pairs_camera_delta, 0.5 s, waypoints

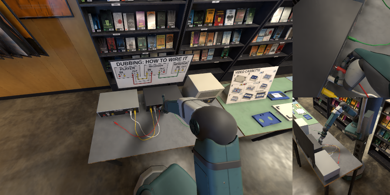R 103 109 831, -62 19 76, 77 30 56, 6, tips 17 32 106, 18 62 109, 7 44 68. Base. Head 57 51. Camera 750, 0 -62 -78

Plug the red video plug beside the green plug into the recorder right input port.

position x=+3 y=+18 z=-14 rotation rx=+3.5 ry=+0.9 rz=+3.2 grip=-1 thumb thumb_x=+0 thumb_y=+1 thumb_z=+0 index index_x=+0 index_y=+0 index_z=-1 middle middle_x=-1 middle_y=+0 middle_z=+5 | base forward=+0 left=+0 turn_left=+0.0
